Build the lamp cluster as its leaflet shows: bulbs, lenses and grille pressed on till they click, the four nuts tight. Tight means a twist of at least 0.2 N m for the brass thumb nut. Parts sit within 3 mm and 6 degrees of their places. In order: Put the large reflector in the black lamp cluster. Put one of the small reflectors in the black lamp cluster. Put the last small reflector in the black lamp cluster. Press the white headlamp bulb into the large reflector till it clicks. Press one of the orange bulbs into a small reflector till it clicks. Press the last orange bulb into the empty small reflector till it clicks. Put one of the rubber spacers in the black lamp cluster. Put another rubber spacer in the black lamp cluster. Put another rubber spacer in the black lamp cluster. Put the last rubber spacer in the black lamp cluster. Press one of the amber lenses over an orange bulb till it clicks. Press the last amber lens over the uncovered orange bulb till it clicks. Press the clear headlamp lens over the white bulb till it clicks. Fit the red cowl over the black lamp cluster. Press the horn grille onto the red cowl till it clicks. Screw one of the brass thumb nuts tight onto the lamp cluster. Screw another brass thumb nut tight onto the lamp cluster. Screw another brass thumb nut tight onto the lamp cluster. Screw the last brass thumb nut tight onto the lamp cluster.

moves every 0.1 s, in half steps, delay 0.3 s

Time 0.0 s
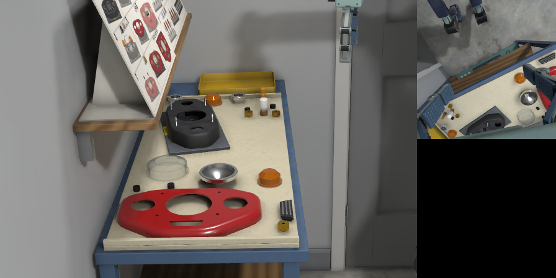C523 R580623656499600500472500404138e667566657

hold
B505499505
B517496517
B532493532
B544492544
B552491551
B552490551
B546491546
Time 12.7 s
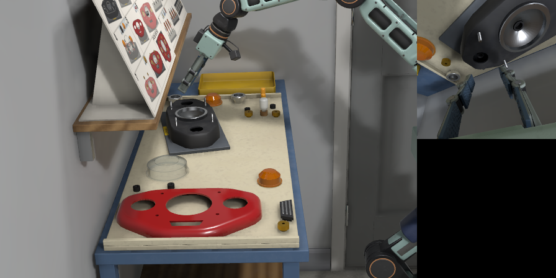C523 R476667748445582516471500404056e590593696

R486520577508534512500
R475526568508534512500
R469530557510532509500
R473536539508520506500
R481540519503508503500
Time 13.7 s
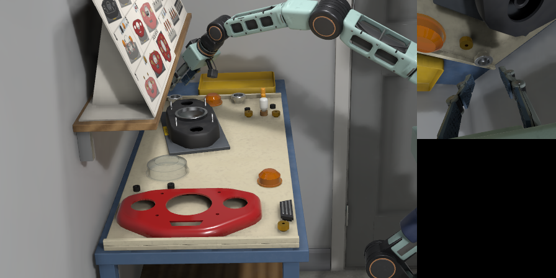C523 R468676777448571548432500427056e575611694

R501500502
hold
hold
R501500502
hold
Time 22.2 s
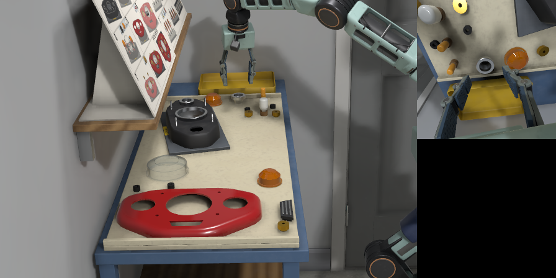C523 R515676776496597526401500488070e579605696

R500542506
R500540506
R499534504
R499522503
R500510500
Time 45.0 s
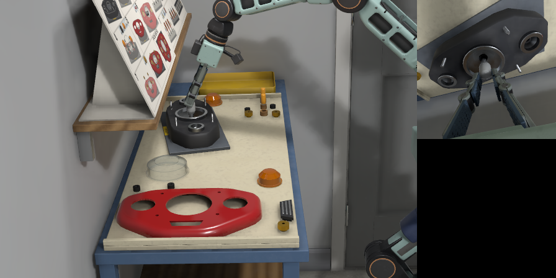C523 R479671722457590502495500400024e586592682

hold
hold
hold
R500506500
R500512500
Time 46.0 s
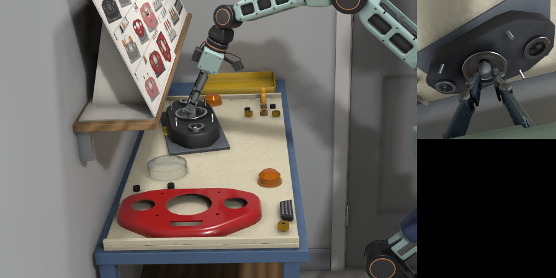C523 R479675722457590503495500400024e586593683

R500498500
R500496500
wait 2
R498496501500500500515
R498496501500500500510
hold
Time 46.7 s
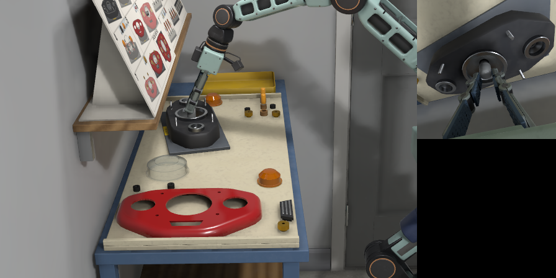C523 R479675722457590503495500400024e586593683

hold
hold
hold
R506478500
R513456500500500500505
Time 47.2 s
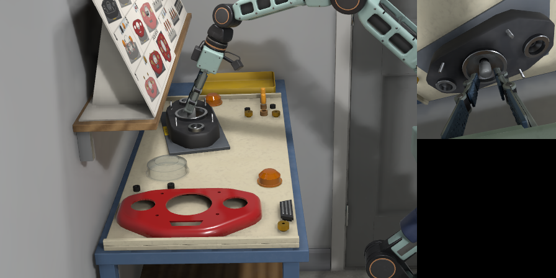C523 R479675722457590503495500400034e586593683

R524452509
R537464521
R560478539499500503500
R579486551499500504500e556458508
R589492560
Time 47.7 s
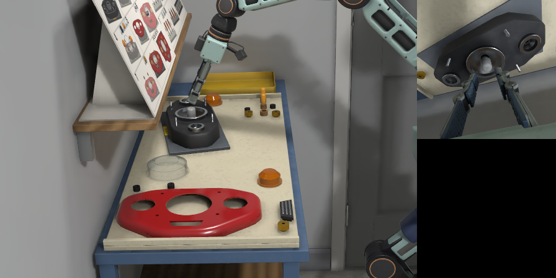C523 R482668722457590503495501400039e589589682

R589496560499500503500
R589498560499500503500
R588496559501500502500
R587496557501500502500
R590494558501500502500
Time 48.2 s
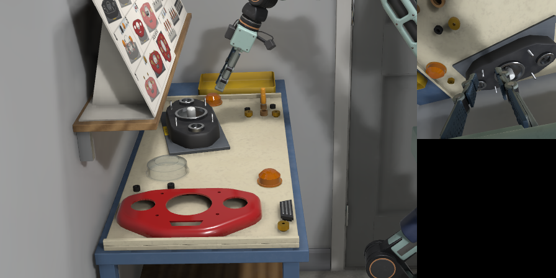C523 R505664738454589502495500400039e603579686

R591496562501500502500
R585502555499500503500
R574514551499500503500
R559522541
R527536523
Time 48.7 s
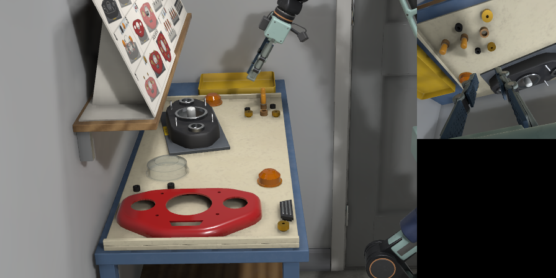C523 R529663754451587503495501400039e617573690

R503544509
R492528501
R498508501
hold
R500500500
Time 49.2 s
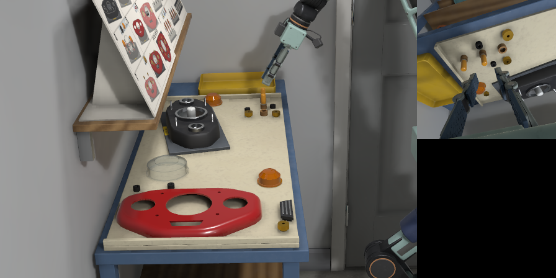C523 R538671761450586502495500400039e619574694

R497504499
R496518499
R492532501
R490540501
R487540500
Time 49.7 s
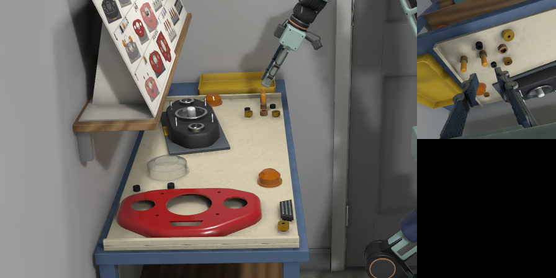C523 R538672761450587503495500400039e619574695

R492532501
R494520500
R497510499
hold
hold
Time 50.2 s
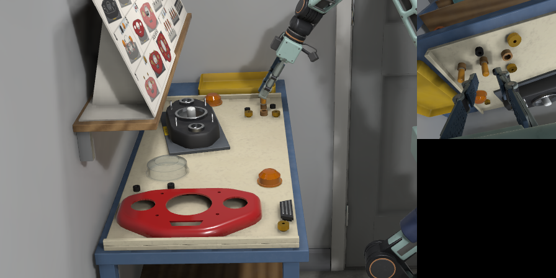C523 R535682761450587503495500400039e615577698

R500498500501500502468
hold
hold
hold
hold
hold
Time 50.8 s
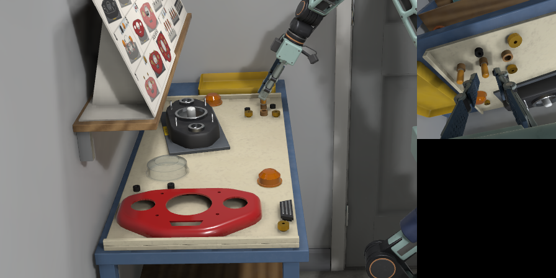C523 R535682761449586503495500400035e615577698

hold
hold
R500498500
R500480500
R500462500
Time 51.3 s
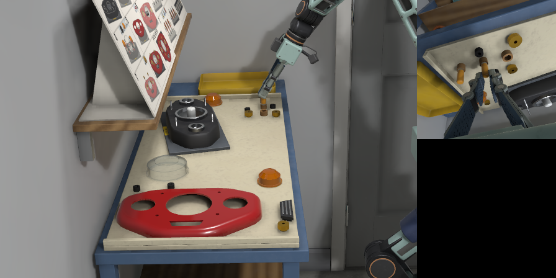C523 R535682761449586503495500400013e615577698

R500470500
hold
hold
hold
R491482499
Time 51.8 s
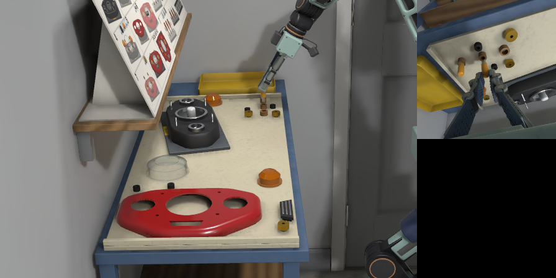C523 R535677761449586503495500400013e616576697

R475464496
R450464490
R423474484
R406484479e449522492
R406488479
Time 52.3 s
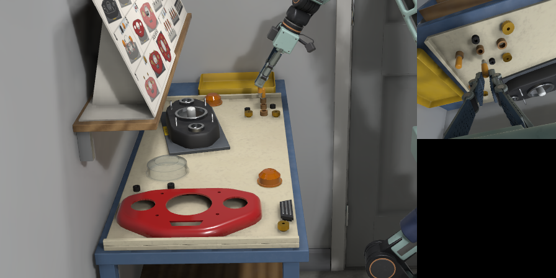C523 R531672760449586503495500400013e616576696

R404490478
R404490480
R406486479
R404482480
R405484482
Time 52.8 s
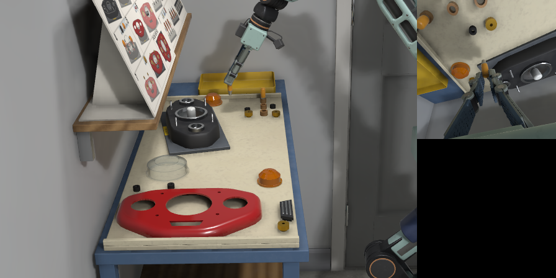C523 R506668755450587503495500400013e603582695

R409490481
R425502484
R440514487
R468530492
R489536498
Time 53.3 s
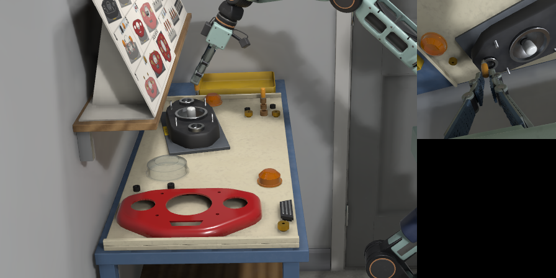C523 R481664749450587503495500400013e588595696

R501524502
hold
hold
hold
R499508498
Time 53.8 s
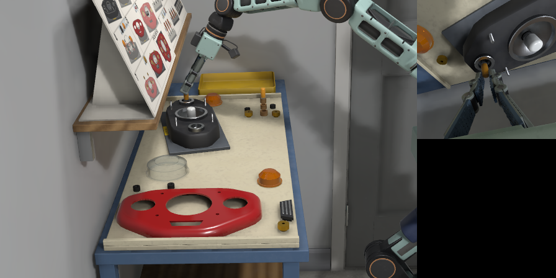C523 R475671748449586503495500400013e582601697

R499516498
R500518500
R500514500
hold
hold
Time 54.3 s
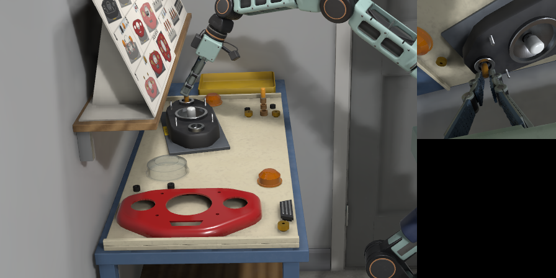C523 R475673748449586503495500400013e582602697

R500500500
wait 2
R500506500
R500510500
R500512500
R500512500
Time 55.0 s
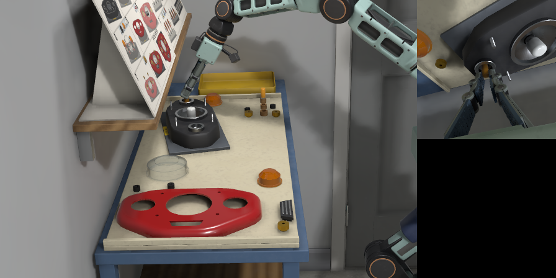C523 R475674748449586503495500400013e582602697

hold
hold
R498504501
R498498501
R500496500
hold
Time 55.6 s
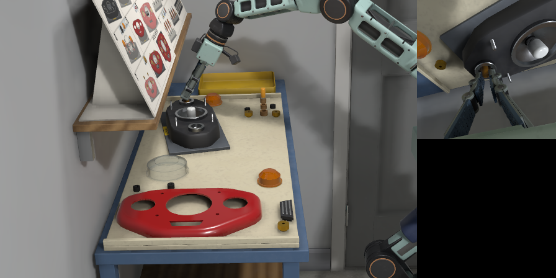C523 R475675748449586503495500400013e582602697

hold
R500496500500502500515
R500496500500502500510
R500498500
hold
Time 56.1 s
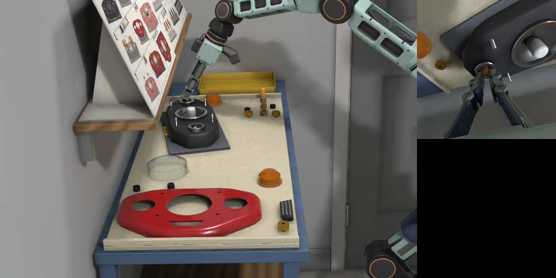C523 R475675748449586503495500400013e582602697

hold
hold
R506478500
R513458500500500500504
R525454504499500498500
R536466513498498494509
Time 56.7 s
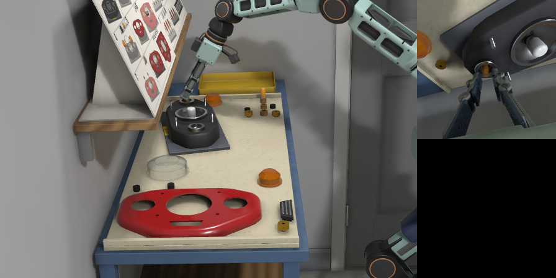C523 R475675748449586503494500400023e582602697

R560474526499498492500
R580478536501500489506
R590486539501500489500
R593494542498500488500e533472503
R593498542498500488500e529478505
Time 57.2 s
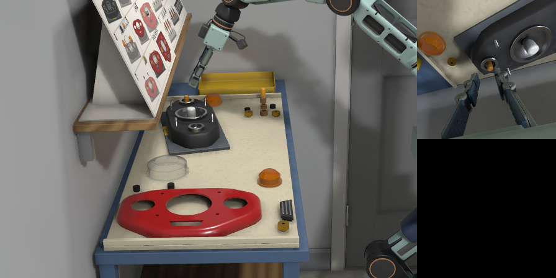C523 R484665751452588503495500400033e587596697

R593496542500500487500
R593492542500500487500
R595490541498500488500
R590496541498500488500
R590506541499500485500
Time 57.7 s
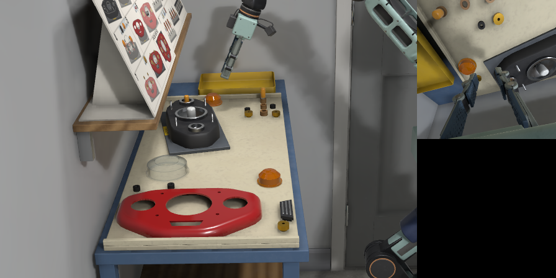C523 R509663762461592503494501400039e597588698

R578518535500500487500
R559530524499500492500
R530540513500500494500
R504542505
R496530499
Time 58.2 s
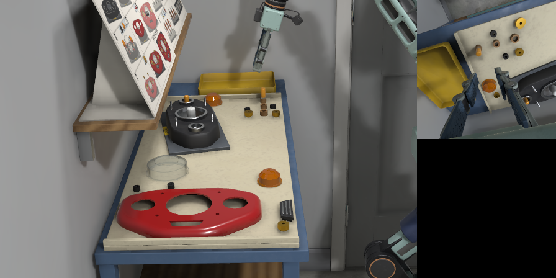C523 R533663773471596502494500400039e604584701

R498510501
hold
R500500500
R500504500
R497516499
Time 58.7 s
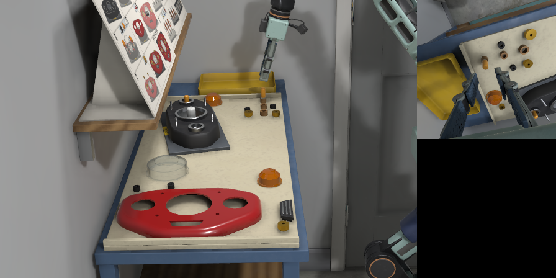C523 R537671775474596502494500400039e603585703

R494532500
R494542500
R496542501
R496532501
R496522501
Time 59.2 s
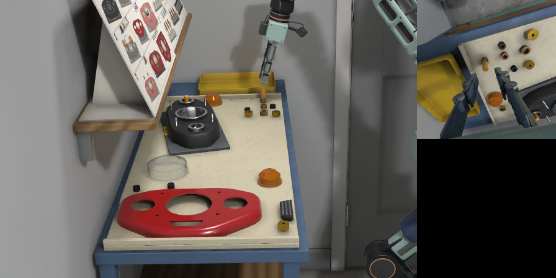C523 R536675775474596502494501400039e602586703

R497512499
hold
hold
R502500499500500500468
hold
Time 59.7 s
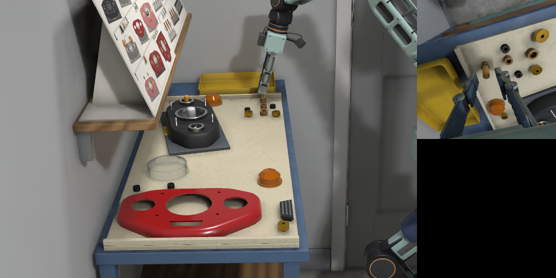C523 R535683775474597502494501400039e601588705

hold
hold
hold
hold
R500496500
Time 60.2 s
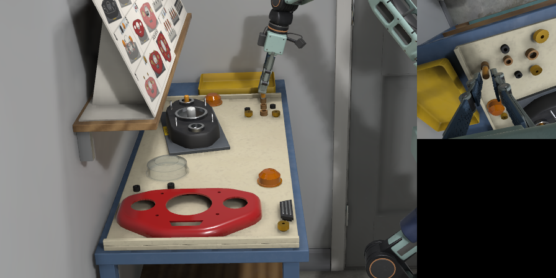C523 R535683775474596502494501400015e601588705

R500478500
R500462500
R500470500
hold
hold
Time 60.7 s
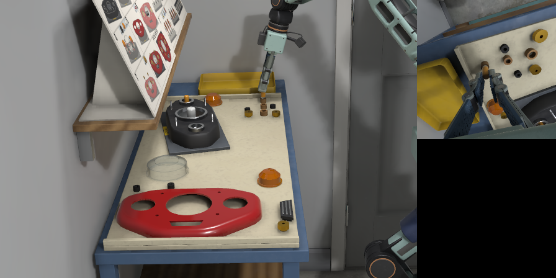C523 R535681775474596502494501400013e601588705

hold
R491484486
R481470469
R463466443e495486460
R449472425
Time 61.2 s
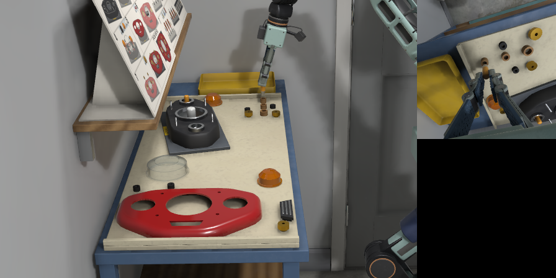C523 R535677775474596502494501400013e602587704

R437474416
R436476418
R433480417
R433484415
R435486415
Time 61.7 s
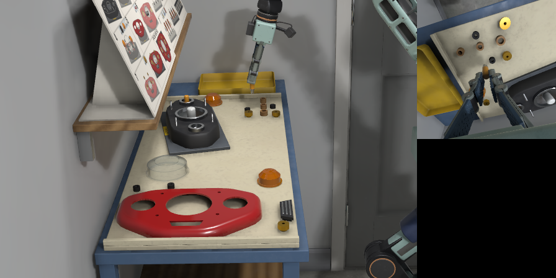C523 R524669759474597502494501400013e600584694

R438488411
R440490411
R440492411
R440492411
R440492406
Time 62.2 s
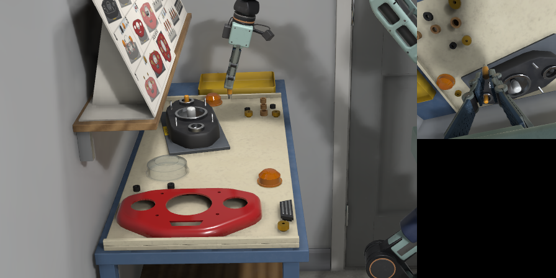C523 R506664735474597502494501400013e596584685

R444498405
R450504409
R458514415
R467524429e481516464
R482534460
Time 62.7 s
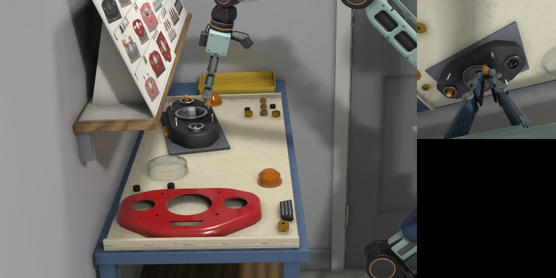C523 R490663710474597502494500400013e589588676

R493540486
R502530499
hold
hold
hold
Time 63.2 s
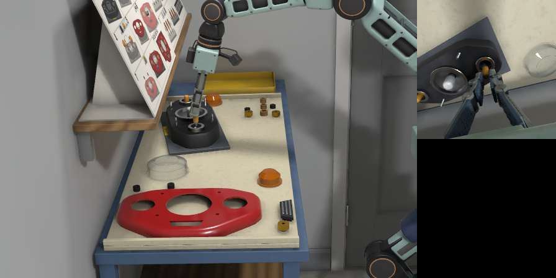C523 R483670695474597502494500400013e584592669

R498506501
R498514501
R498518501
R500514500
R500508500
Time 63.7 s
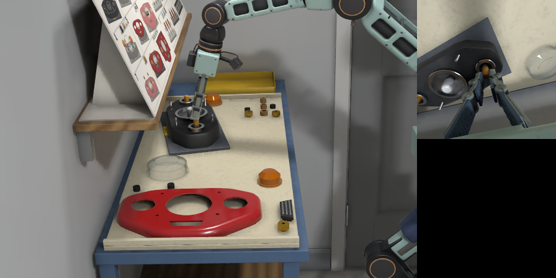C523 R483672695474596502494500400013e584592669

hold
hold
hold
R500506500
R500510500
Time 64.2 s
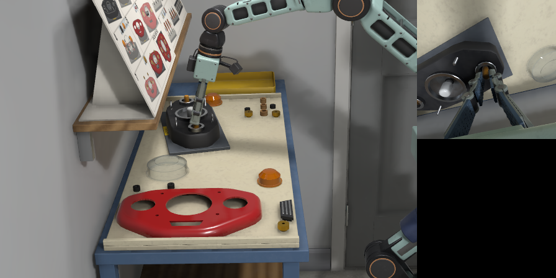C523 R483675695474596502494500400013e584593669

R500512500
R500510500
hold
hold
R498502501
R498496501
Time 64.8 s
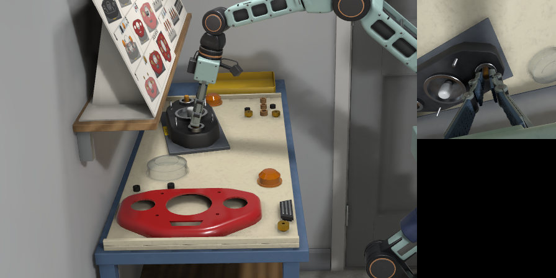C523 R483676695473596502494500400013e584593669

hold
R500494500
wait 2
R498494501500500500514
R498494501500500500510
R500496500
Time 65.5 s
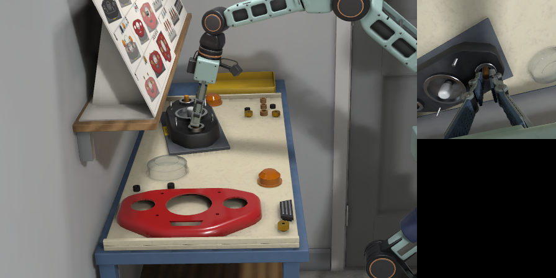C523 R483676695474597501494500400013e584593669

hold
hold
hold
R504480499
R506458498500500500504
R504454486501500504500
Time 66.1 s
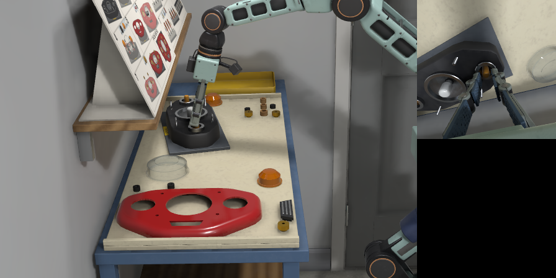C523 R483675695474596502494500400023e583593669

R498468471500500506500
R492484441501500510500
R488496417501500516500
R487504401500500519500
R488510403500500519500
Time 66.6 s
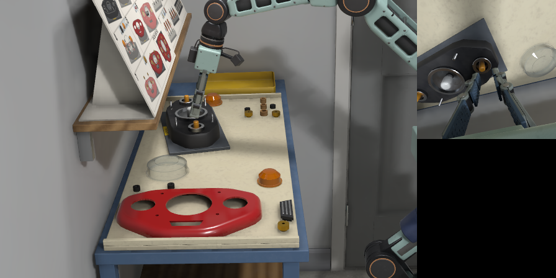C523 R483667692471596502494500400027e587590667

R487514401502500518500
R487512401502500518500
R487510401500500519500
R488510403500500519500
R487514401500500519500
